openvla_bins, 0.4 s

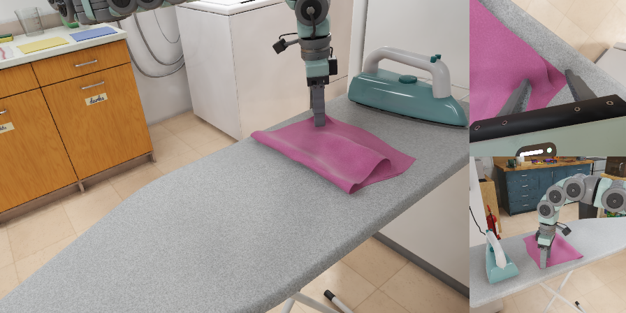R 204 -103 876, 17 84 52, 12 -54 83, 65. Base. Camera 1302, -10 -84 -54

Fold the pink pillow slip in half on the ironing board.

128 100 143 129 122 138 152 128 128 128
